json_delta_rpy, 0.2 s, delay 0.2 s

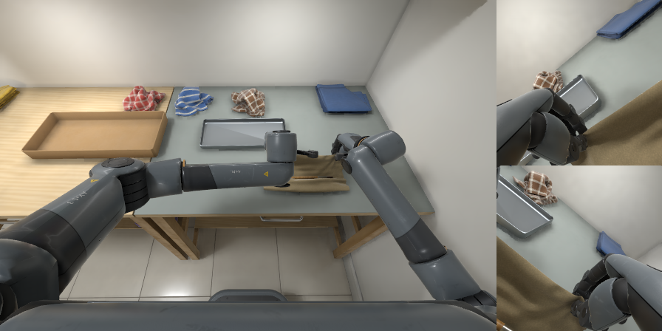R 568 -306 56, 7 0 -100, 100 0 7, 0, tips 18 45 121, 24 58 124, 6 53 123, -14 43 56. L 576 -98 56, 7 0 -100, -100 0 -7, 0, tips 18 -45 121, 25 -59 124, 6 -54 122, -14 -43 56. Base. Head 0 54. Camera 123 0 628, 58 0 -81, 0 -100 0

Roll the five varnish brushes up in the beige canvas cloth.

{"right": {"position": {"x": -7.4, "y": -0.1, "z": 5.4}, "rotation": {"roll": 0.0, "pitch": -1.3, "yaw": 0.0}}, "left": {"position": {"x": -8.6, "y": 0.0, "z": 4.9}, "rotation": {"roll": 0.2, "pitch": -1.4, "yaw": 0.0}}}
